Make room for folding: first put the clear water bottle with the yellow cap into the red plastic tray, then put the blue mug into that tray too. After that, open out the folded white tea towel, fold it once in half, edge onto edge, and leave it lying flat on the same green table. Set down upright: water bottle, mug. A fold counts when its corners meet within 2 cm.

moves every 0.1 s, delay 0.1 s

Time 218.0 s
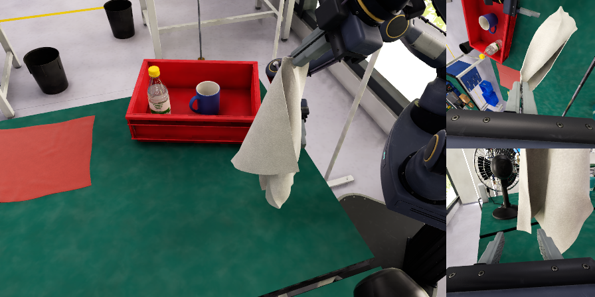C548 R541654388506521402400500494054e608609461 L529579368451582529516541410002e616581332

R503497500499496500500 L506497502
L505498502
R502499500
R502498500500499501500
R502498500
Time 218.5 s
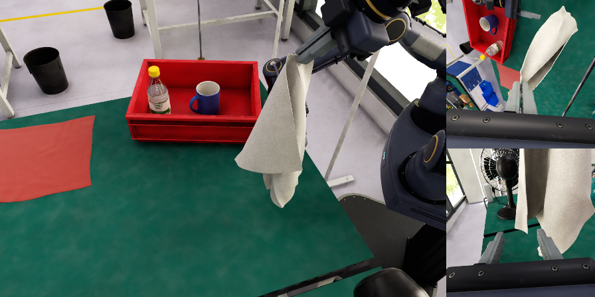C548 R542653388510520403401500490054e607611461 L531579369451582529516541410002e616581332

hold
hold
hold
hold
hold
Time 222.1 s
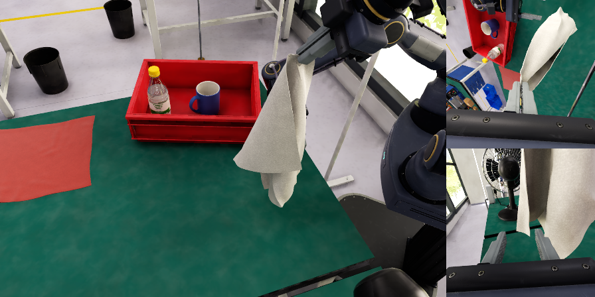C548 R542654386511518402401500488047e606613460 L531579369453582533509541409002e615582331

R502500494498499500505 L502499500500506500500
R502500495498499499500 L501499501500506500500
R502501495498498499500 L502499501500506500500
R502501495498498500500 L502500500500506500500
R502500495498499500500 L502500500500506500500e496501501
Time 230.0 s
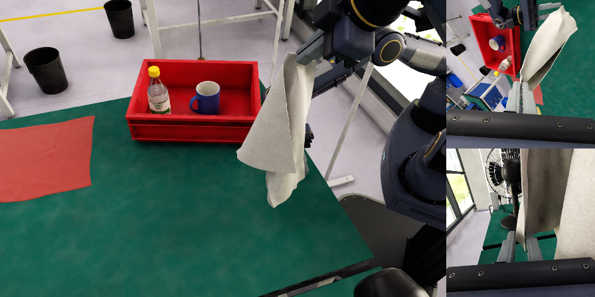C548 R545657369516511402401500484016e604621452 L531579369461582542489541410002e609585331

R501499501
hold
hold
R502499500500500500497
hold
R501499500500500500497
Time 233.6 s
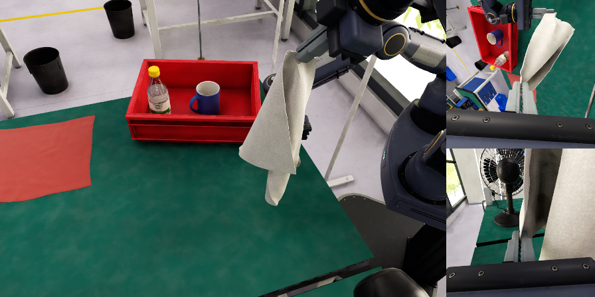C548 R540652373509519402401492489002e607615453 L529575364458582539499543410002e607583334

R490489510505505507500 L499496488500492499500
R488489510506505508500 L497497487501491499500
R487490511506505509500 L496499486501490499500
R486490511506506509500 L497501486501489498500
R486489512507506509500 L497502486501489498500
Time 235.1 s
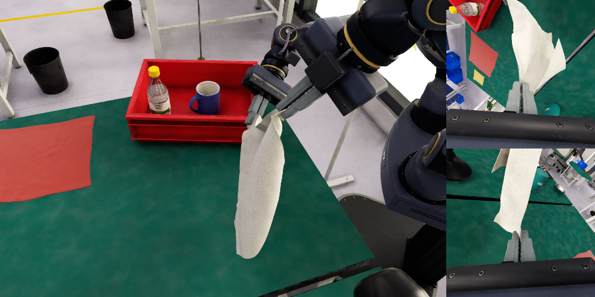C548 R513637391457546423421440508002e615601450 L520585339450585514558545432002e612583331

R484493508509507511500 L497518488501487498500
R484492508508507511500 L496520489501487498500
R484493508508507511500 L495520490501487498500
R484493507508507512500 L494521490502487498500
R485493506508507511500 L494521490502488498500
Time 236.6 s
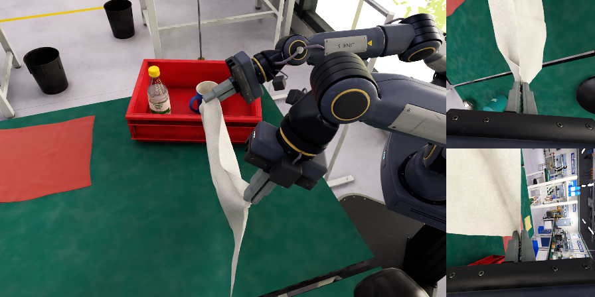C548 R488628398413534464465406496002e616609435 L510619325459591491591540485002e610587328

R495496500503503506500 L498511500500494499500
R496496500503502505500 L499508501501496500500
R497496501503502503500 L500506500501497500500
R499497501501502502500 L501504499500497500500
R501498501501501502500 L501502500
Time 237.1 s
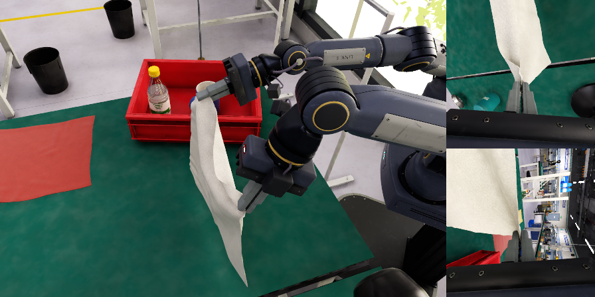C548 R484626398409529470473404492002e615614432 L508625325461591488592539494002e608588327

hold
hold
hold
hold
L502499500
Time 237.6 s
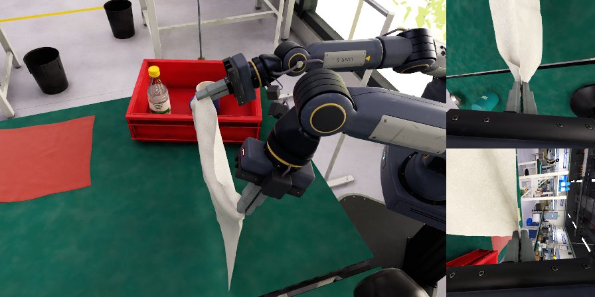C548 R484626398409528471474404491002e615614432 L508625325461591487592539495002e608588327

hold
R502500502
hold
hold
hold
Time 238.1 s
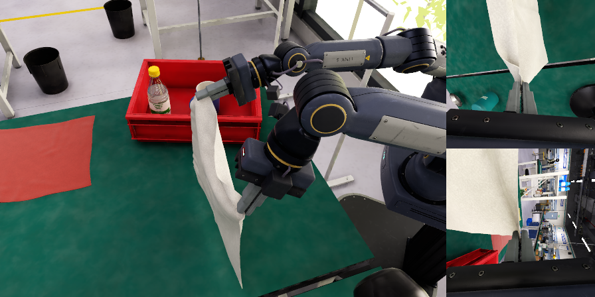C548 R484626398408528471474404491002e615613432 L508625325461591487592539495002e608588327

hold
hold
hold
hold
hold
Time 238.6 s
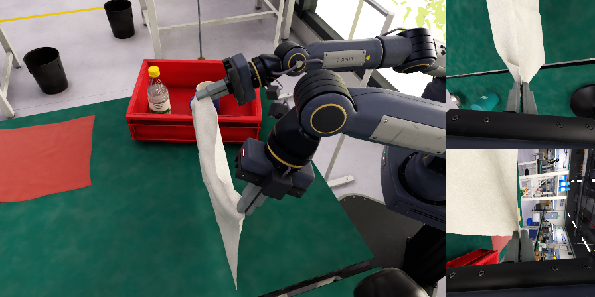C548 R484626398409528471474404491002e615613432 L508625324461591487592539495002e608588327

hold
hold
hold
hold
hold
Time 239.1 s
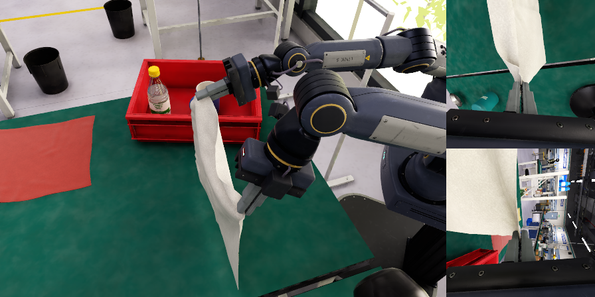C548 R484626398409528471474404491002e615613432 L508625324461591487592539495002e608588327

hold
hold
hold
hold
hold
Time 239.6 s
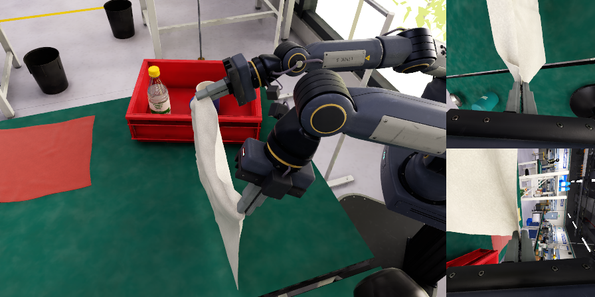C548 R484626398409528471474404491002e615613432 L508625324461591487592539495002e608588327

hold
hold
hold
hold
R502500501 L501501501
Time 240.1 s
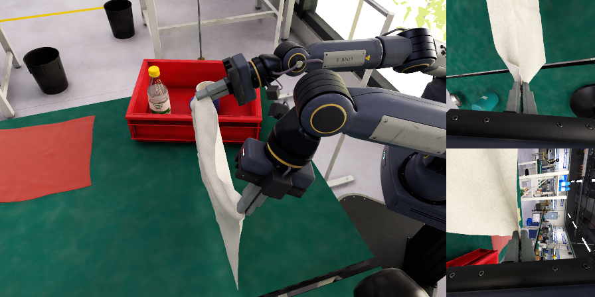C548 R484626398409528471474404491002e615613432 L508625324461591487592539495002e608588327

R502501502 L501503502500500499500
R502503502500500499500 L502506502
R503505502 L502508502
R503506503500500499500 L502510502
R503507504500500499500 L503512502501501499500
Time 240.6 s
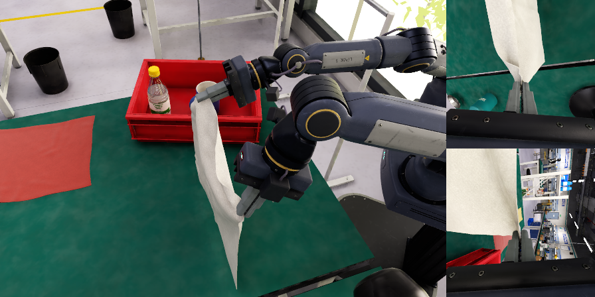C548 R484628399409529471472404491002e615613432 L508629325462591487592538494002e608588327

R505511505500500498500 L505514503
R507513505500500497500e502493504 L506515503500501499500
R509512505501500497500 L508515504499502498500
R511513506501500497500 L510514504
R513513505501500497500 L513512504500502499500
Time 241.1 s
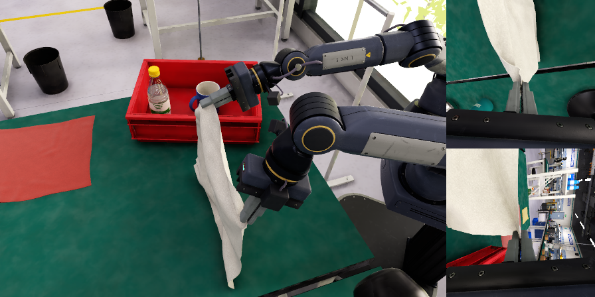C548 R487636402411534471468406490002e617608433 L511638327464593488593535492002e610588325

R514512505501500497500 L514510504500502499500
R515511505501500497500 L514510505500502498500
R515511505501500497500 L513511505500502498500
R514511505502500497500 L513512504500502498500
R513511505502500497500 L513512504500502498500
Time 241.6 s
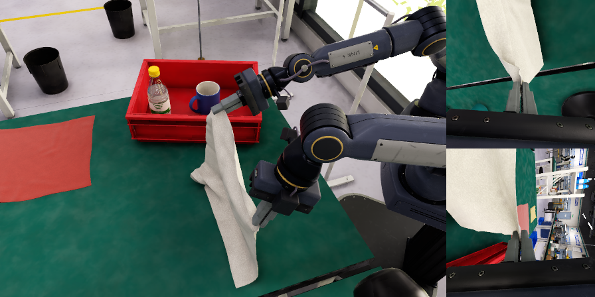C548 R495643404413540472462408488002e621601435 L518646329467594490594532488002e615586325

R513512505501500496500 L513512504500502498500
R514512506501500496500 L514512505500502498500
R515513505501500496500 L514511505499502498500
R514512505501500497500 L514511504499502498500
R514512505501499497500 L514512504500502498500
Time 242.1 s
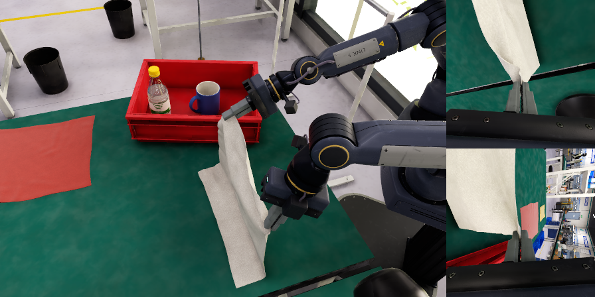C548 R501650406415546473456411486002e624597437 L524652331470595490594529484002e619585326

R514512505501499496500 L514512504500502498500
R515511505501500496500 L514511505500502498500
R516511504501500496500 L514510506500502498500e505495503
R515511505501500497500 L514510506500503498500
R514511506501500497500 L515510505500503498500
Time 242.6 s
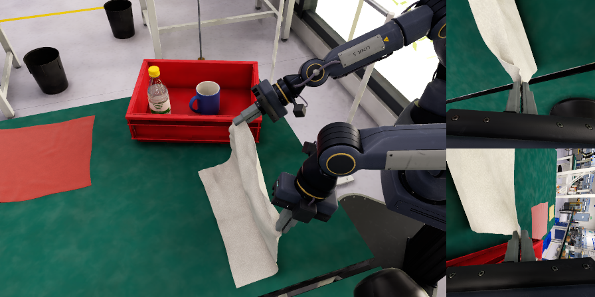C548 R509657409419552473450415484002e626593440 L531659334473596491595525480002e622582327

R514512505501500496500 L515510504500502498500
R514511505502500496500 L515511504500502498500
R514512505502500496500 L514511504500502498500
R515512504501500496500 L515511503500502498500
R515512504501500496500 L515510504500503498500
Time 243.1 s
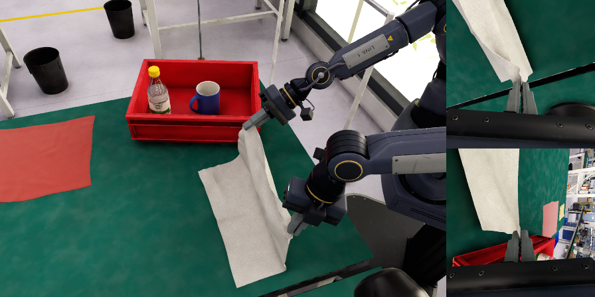C548 R516664411423559475444419482002e628590440 L539666336476597493595522476002e625582328

R515511505501500496500 L515510504500503498500
R514510505501500496500 L515511504500502497500
R513510504501500496500 L515510505500502498500
R514512504501500496500 L514510504500502498500
R515512505502500497500 L514510504500502498500
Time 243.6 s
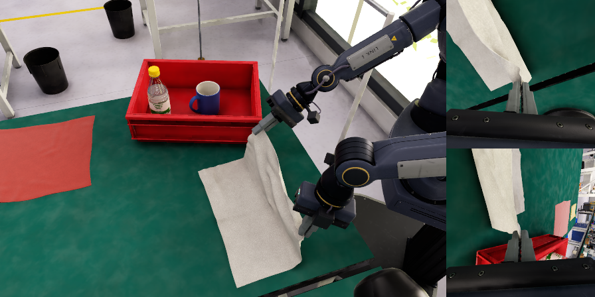C548 R523670413428565476438424481002e630589440 L546672338480598494594518471002e628581327

R514512505502500497500 L514511505501502498500
R514512505501500496500 L514511505501503497500
R514511505501500496500 L514510504500503497500
R514511505501500496500 L515510504500502498500
R515511505501500496500 L515511505500502498500
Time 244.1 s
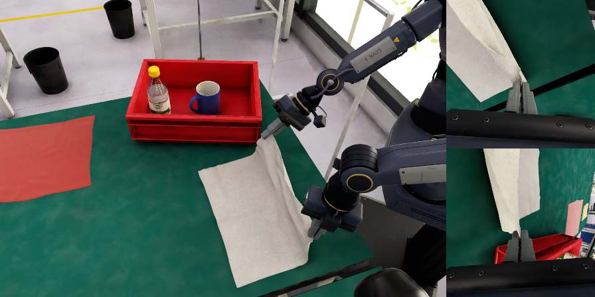C548 R530677416432570478433429479002e631588441 L553678341484599495594514467002e629582326

R514511504501500496500 L513511505500502498500e499500501
R514511503501500496500 L512510505501502498500
R512509503501500497500 L511508504501502498500
R510507503501500498500e500499502 L510506503500502498500
R508506503501500498500 L508505503
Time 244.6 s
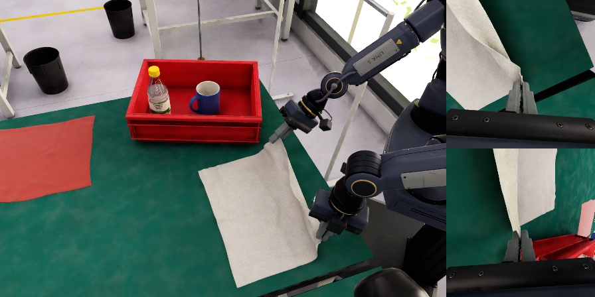C548 R536683418436574479429433477002e631587441 L559684343488599497593510464002e629583326

R506504503501500498500 L506503502500501499500
R506503501 L505502502
hold
hold
R501499501 L501499500
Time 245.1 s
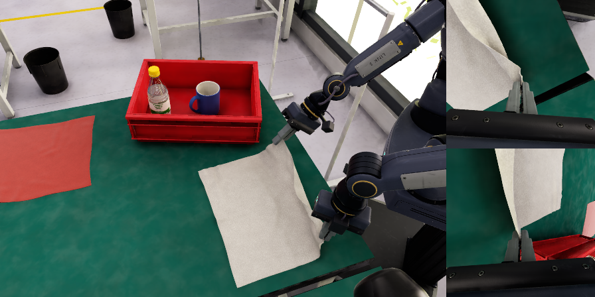C548 R538684418438576480428435477002e632587440 L561685344489599497592509463002e629583326

hold
hold
hold
R501499500
hold
hold
R501499500
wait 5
R502500501 L503500501
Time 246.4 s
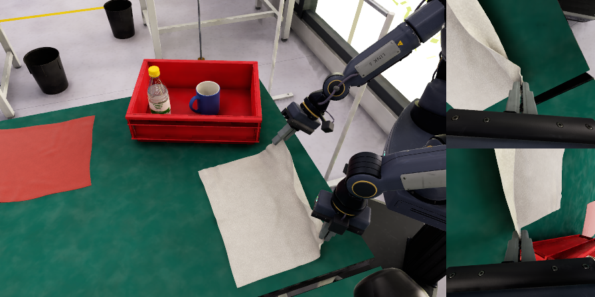C548 R538684418438576480428435477002e632587440 L561685343489599497592509463002e629583326

R504500502 L505500501
R506501502 L506501502500501499500
R508502502 L507502503
R509503504 L509503503500501499500
R510504504 L511503504500502499500
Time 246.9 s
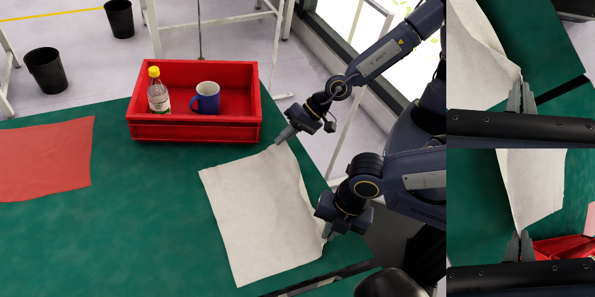C548 R541686419438576480428435477002e632586444 L563687344490599497592508462002e630582326

R511505504 L511504504500502498500
R511506504 L511505504501502498500
R510507504 L511506504501502498500
R510507503 L510506503500502498500
R509508503 L509506504500501498500
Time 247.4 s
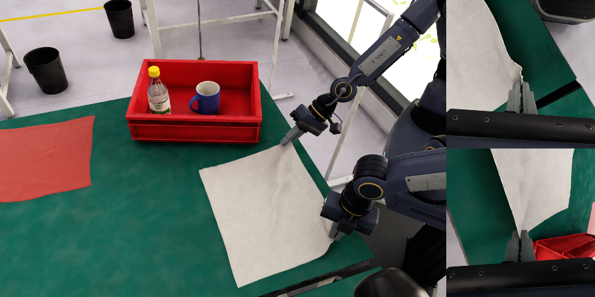C548 R546689421438576480428434477002e630585451 L569690346494600498591505458002e630583325

R509508503 L509507504501501497500
R508508502 L508508503501502497500
R507508502 L507509502501502498500
R507507502 L506508501501501498500
R505505502 L505506501500501498500
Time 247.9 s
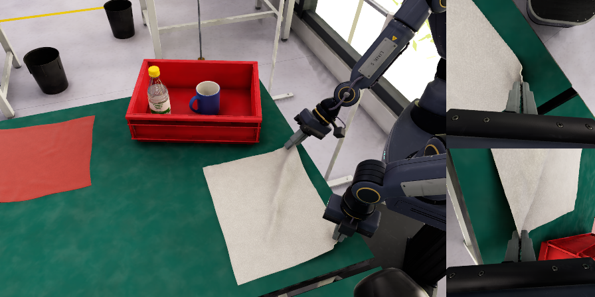C548 R550694422438576480428435477002e626587458 L572695348498600500590502456002e627586322

R504504502 L504505501500501498500
R504503501 L503503501
hold
hold
hold
R501499500499500501500 L502500500
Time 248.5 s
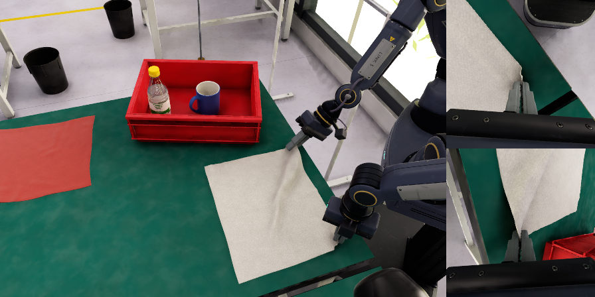C548 R551695422438576480428435477002e625587460 L573697348500600500590500455002e626587321

R501500500499500503500 L503500500
R502500500499500505500 L504499499
R502499499498500506500 L504499498
R502499499498499507500 L504499497
R501499499498499508500 L504499497
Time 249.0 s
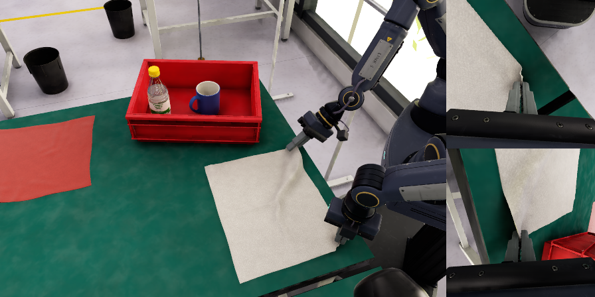C548 R551695422432570478433429478002e621591469 L574697347500600500590500455002e627586322

R501499499497500508500 L504499498
R501498498497500507500 L504500498
R501498498498500505500 L504499498
R502498499498500504500 L504499498
hold
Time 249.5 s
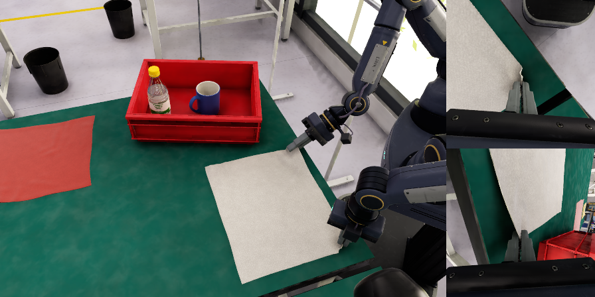C548 R551695421424560475443420482002e617596475 L576697346500600500590500455002e629586322

R501499501500500501500
hold
hold
hold
L501500501
L501501501
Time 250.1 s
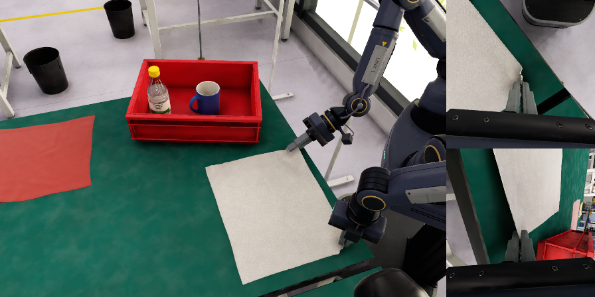C548 R551695421424559475444419482002e617596476 L576697346500600500590500455002e629586322

hold
L502500500
L502500500
hold
L501500501
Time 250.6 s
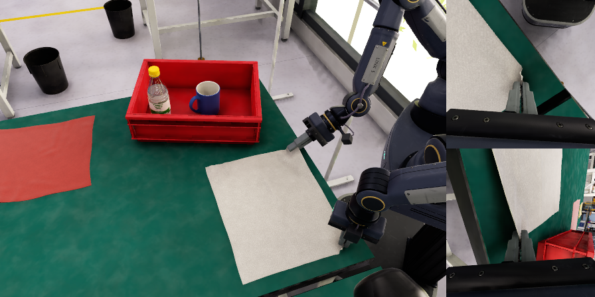C548 R551695421424559475444419482002e617596476 L576698346500600500590500455002e629586322

L501501501
hold
hold
L501499500
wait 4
R501499500500500500514 L501499500500500500514
R501499500500500500508 L501500500500501500506
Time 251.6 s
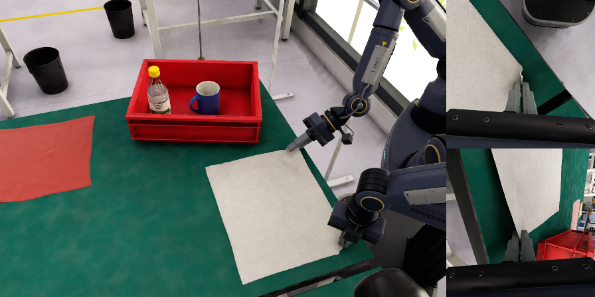C548 R551695421424559475443420482002e617596476 L576698346500600500590500455002e628587321

hold
hold
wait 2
R501499501500500500504 L502500501500500500506
hold
R501499501500500500508 L503500500500500500512
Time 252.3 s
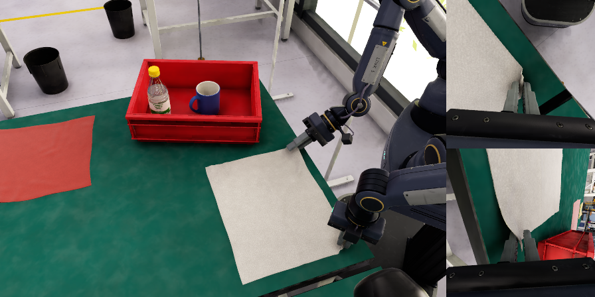C548 R551695421424560475443420482010e617596476 L576698346500600500589500455007e628587321

R502498500 L504500499
R503496500 L504500499500500500512
R505496501 L504500499
R506495502 L504500498500500500506
R506495502 L505500498
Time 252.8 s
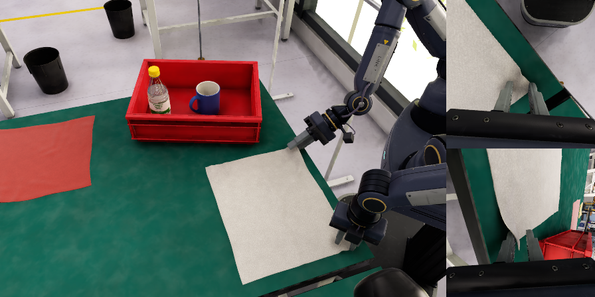C548 R552693422424560475443420481018e618595476 L577698345500600500589500455031e630586321

R507494502 L505500499500499500506
R508494503 L505500499
R509493503 L504500499500500500505
R509493503 L505500499
R509493503 L505500499
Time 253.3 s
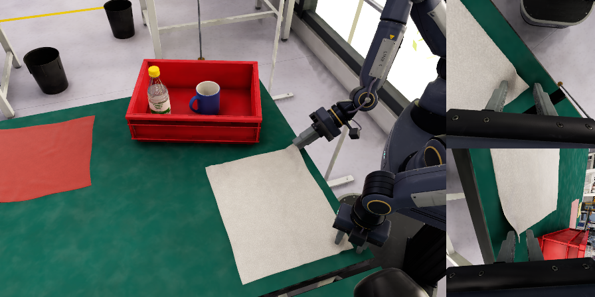C548 R556690423424560475443420482018e622591478 L579698344500600501589500455042e631586322

R509494503 L505500498
R508494502 L505500498
R506495502 L505499499
R505496501
R503497501 L503500500
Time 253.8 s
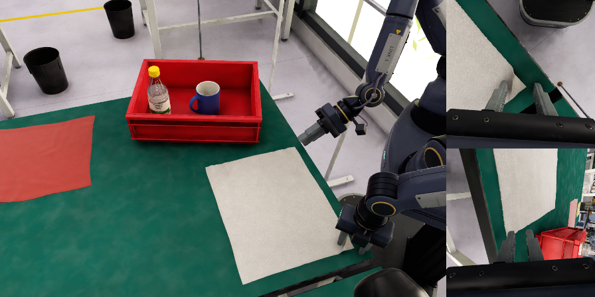C548 R560688424424560475443420482018e624589479 L580698344500600501589500455042e633585322

hold
hold
R502500501500500501510 L502499500
L502495500e496486518
R502499501500500500500 L502490500500499500500e490471540
